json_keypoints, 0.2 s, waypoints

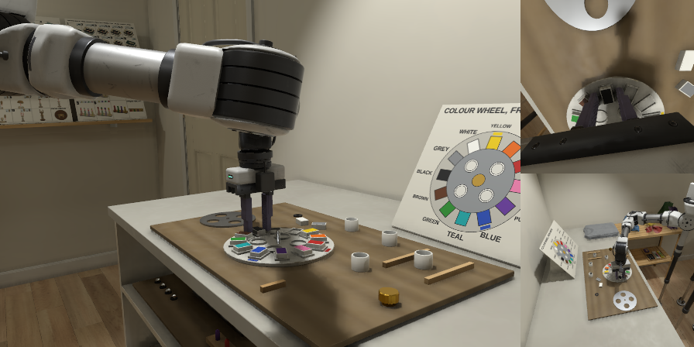R 662 86 37, 0 0 -100, 100 7 0, 33. Base. Camera 285 -664 273, 45 88 -15, 89 -46 -3
{"arm": {"points": [662.0, 85.8, 157.2, 635.6, 84.0, 37.2, 688.2, 87.6, 37.1]}, "base": [0.0, 0.0, 0.000]}

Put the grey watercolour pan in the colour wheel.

{"arm": {"points": [662.0, 85.8, 157.2, 635.4, 84.0, 37.2, 688.3, 87.6, 37.1]}, "base": [-0.2, 0.0, 0.000]}
